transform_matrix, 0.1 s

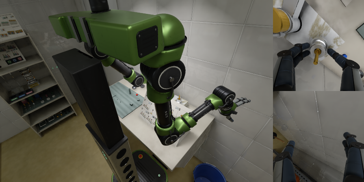R 539 -436 294, 78 -37 -50, 51 -9 86, 126, tips 0 -75 146, 12 74 147, -12 74 147. L 599 199 105, 5 -7 -100, -57 82 -9, 47, tips 0 33 145, 12 -32 147, -12 -31 147. Base. Camera -224 -472 939, 48 63 -61, 73 -67 -12
right matrix: 0.361 0.510 0.781 0.539 0.925 -0.089 -0.369 -0.436 -0.119 0.856 -0.504 0.294; gripper: 0.126; thumb: 0.000 -0.075 0.146; index: 0.012 0.074 0.147; middle: -0.012 0.074 0.147
left matrix: -0.820 -0.570 0.051 0.599 -0.572 0.817 -0.072 0.199 0.000 -0.088 -0.996 0.105; gripper: 0.047; thumb: 0.000 0.033 0.145; index: 0.012 -0.032 0.147; middle: -0.012 -0.031 0.147
base: 0.000 0.000 0.000

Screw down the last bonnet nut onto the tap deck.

right matrix: 0.361 0.510 0.781 0.539 0.925 -0.088 -0.369 -0.436 -0.119 0.856 -0.504 0.294
left matrix: -0.821 -0.569 0.050 0.599 -0.571 0.817 -0.074 0.199 0.001 -0.089 -0.996 0.105; gripper: 0.040; thumb: 0.000 0.029 0.146; index: 0.012 -0.027 0.147; middle: -0.012 -0.026 0.147
